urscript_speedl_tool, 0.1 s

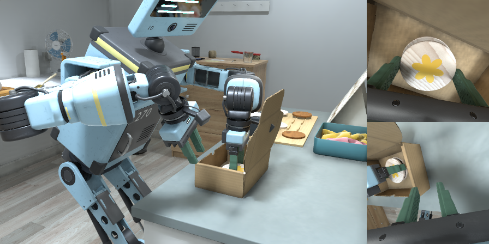R 33 313 842, 37 87 32, -43 47 -77, 30. L 159 415 996, 0 100 0, -33 0 -94, 89. Base. Camera 447, 0 27 96, 100 -1 0

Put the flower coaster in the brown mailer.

speedl(in_tool([0.000, 0.000, 0.000, 0.00, 0.00, 0.00]), a=5) # right
rq_move(185) # right
speedl(in_tool([0.002, -0.005, 0.007, 0.00, 0.00, 0.00]), a=5) # left
rq_move(60) # left
set_base([0.000, 0.000, 0.00])
